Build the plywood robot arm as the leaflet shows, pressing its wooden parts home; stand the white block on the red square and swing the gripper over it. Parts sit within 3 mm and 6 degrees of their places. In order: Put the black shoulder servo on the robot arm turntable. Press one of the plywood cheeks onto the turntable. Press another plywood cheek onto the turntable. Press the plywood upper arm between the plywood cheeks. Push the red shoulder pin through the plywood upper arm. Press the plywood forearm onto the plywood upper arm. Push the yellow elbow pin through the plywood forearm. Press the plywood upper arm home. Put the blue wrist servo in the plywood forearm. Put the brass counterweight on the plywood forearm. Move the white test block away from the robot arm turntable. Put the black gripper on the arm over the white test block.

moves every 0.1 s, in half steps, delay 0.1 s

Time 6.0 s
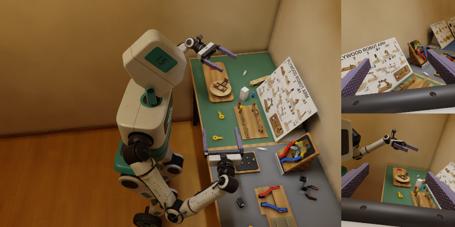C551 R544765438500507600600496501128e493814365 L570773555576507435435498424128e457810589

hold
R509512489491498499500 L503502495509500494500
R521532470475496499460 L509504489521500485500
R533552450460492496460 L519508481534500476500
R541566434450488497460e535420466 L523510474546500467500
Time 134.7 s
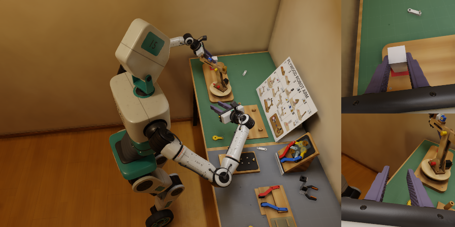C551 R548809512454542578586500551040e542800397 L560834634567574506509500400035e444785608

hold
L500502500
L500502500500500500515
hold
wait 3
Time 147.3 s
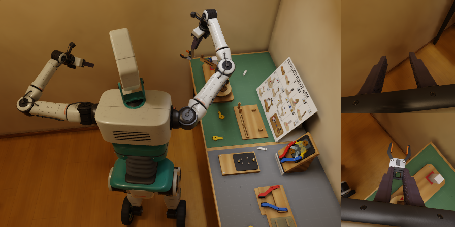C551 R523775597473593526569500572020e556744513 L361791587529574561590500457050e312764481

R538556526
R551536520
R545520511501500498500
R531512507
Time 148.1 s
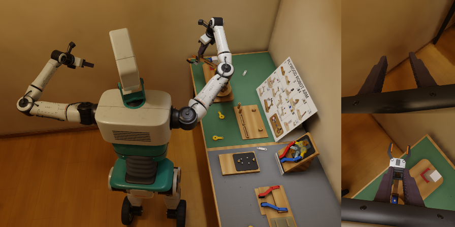C551 R534790604473593526569499572020e556750515 L361791587529574561590500457050e312764481

hold
hold
R504502498
R507504497
R504506498
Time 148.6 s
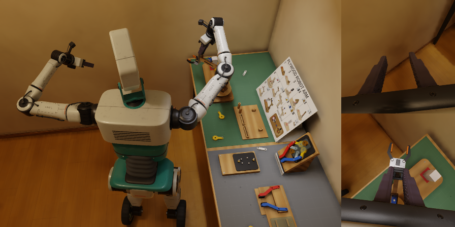C551 R535790604474593526569499572020e556750514 L361791587529574561590500457050e312764481

R501506498
R501504498
R501504498
R500506500
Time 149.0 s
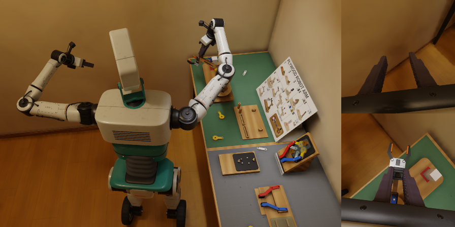C551 R535791603474593526569499572020e557751514 L361791587529574561590500457050e312764481

R500508500
hold
hold
hold
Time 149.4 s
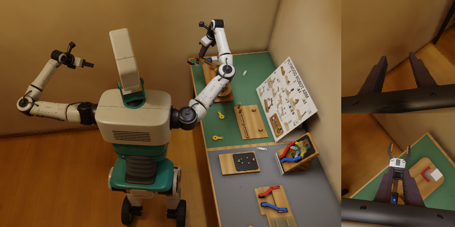C551 R535793603474593526569499572020e557752514 L361791587529574561590500457050e312764481

R500508500
R500518500
R500522500
R500518500
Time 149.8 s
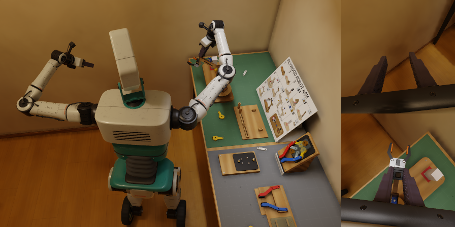C551 R535795603474593526569499572020e558753513 L361791587529574561590500457050e312764481

R500512500
R500508500
hold
hold
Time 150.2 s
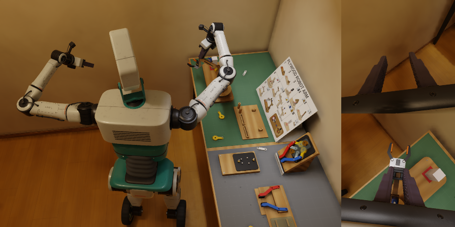C551 R535798603474593526569499572020e559754513 L361791587529574561590500457050e312764481

hold
R509500508500508500500
R518500516500518500500
R527500524500526500500
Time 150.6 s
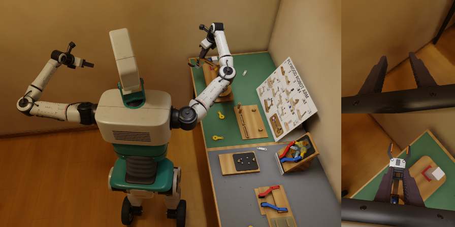C551 R536798604475593527572500569020e559754513 L361791587529574561590500457050e312764481

R536500529500532500500
R543500529500534500500
R545500526501536498500
R545500523501536498500
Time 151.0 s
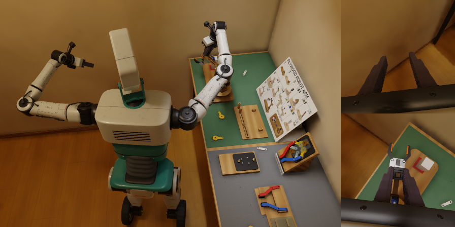C551 R545798610482593532587500549020e556753515 L361791587529574561590500457050e312764481

R548500521500536500500
R551500517500536500500
R549500512501534498500
R542500507501528498500
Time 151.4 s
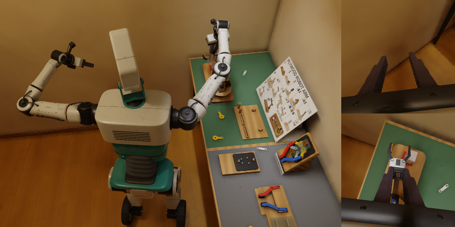C551 R555798615491593536597500524020e553752517 L361791587529574561590500457050e312764481

R533500504500522500500
R520500503500516500500
R512500500500510500500
hold
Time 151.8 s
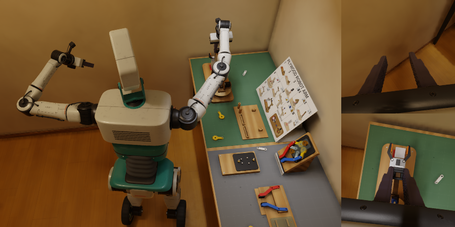C551 R561798616497593537600500508020e552751518 L361791587529574561590500457050e312764481

R503500499
hold
hold
R500500500500500500514
hold
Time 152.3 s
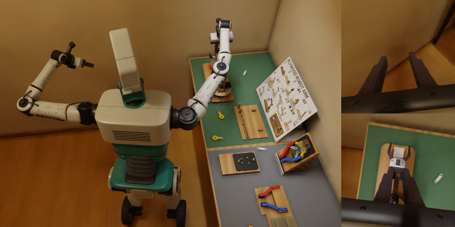C551 R562798616497593537600500508020e552751518 L361791587529574561590500457050e312764481

hold
hold
R498498499
R499486494
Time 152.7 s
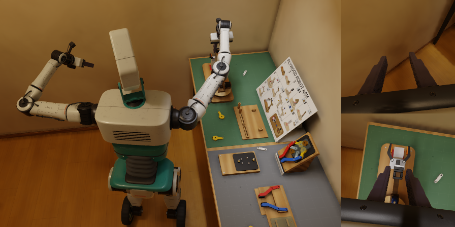C551 R562798616497593537600500508034e551751518 L361791587529574561590500457050e312764481

R501468487
R500446477
R499430467500500500540
R490426447500500500540
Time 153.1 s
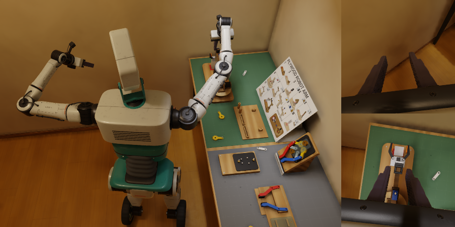C551 R562789612497593538600500507034e554748516 L361791587529574561590500457050e312764481

R484430431498500499540
R483442433498500499540
R483456445499498502537
R486472461
